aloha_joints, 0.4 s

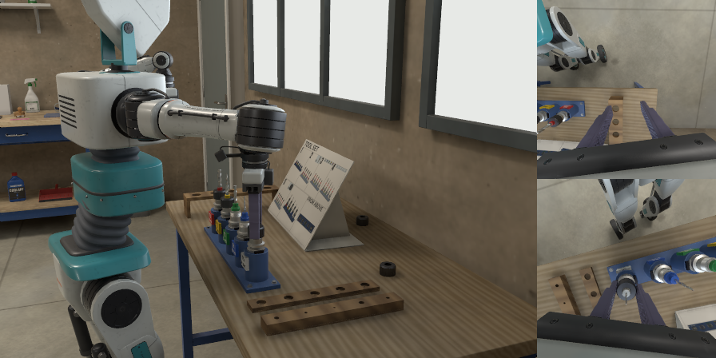R joints 92 73 -103 138 -98 82 103, 302 -269 140, 0 1 -100, 61 79 1, 42. L joints 112 84 -92 115 101 -107 -152, 350 410 295, 0 0 -100, 8 100 0, 64. Torso joints 400. Base. Camera -342 -1337 580, 52 82 -24, 84 -54 -1
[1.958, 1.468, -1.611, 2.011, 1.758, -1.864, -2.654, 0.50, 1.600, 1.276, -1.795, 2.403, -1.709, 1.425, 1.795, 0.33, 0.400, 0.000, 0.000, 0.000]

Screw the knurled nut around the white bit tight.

[1.960, 1.469, -1.612, 2.012, 1.759, -1.865, -2.654, 0.50, 1.598, 1.276, -1.794, 2.406, -1.712, 1.431, 2.685, 0.25, 0.400, 0.000, 0.000, 0.000]
